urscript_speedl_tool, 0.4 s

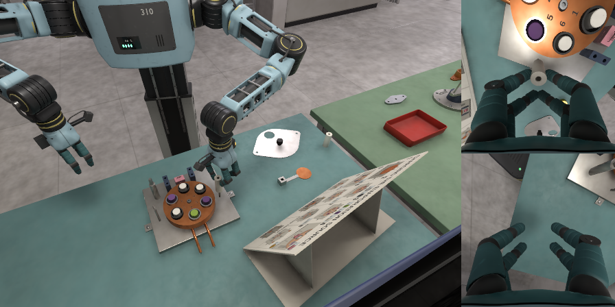R -446 526 487, 0 100 0, 74 0 -67, 38, tips 18 -27 131, 19 27 131, -19 28 131, -19 -27 131. L -43 603 484, -1 100 1, -72 -1 69, 16, tips 18 16 130, 19 -16 131, -19 -6 127, -19 6 127. Base. Camera 1555, -2 72 69, 100 3 0

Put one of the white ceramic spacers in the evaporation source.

speedl(in_tool([0.000, 0.000, 0.000, 0.00, 0.00, 0.00]), a=5) # right
rq_move(167) # right
set_thumb([0.000, 0.000, 0.000]) # right
set_index([0.000, 0.000, 0.000]) # right
set_middle([0.000, 0.000, 0.000]) # right
set_ring([0.000, 0.000, 0.000]) # right
speedl(in_tool([0.000, -0.003, 0.061, 0.00, 0.00, 0.00]), a=5) # left
rq_move(252) # left
set_thumb([0.000, 0.000, 0.000]) # left
set_index([0.000, 0.000, 0.000]) # left
set_middle([0.000, 0.000, 0.000]) # left
set_ring([0.000, 0.000, 0.000]) # left
set_base([0.000, 0.000, 0.000])
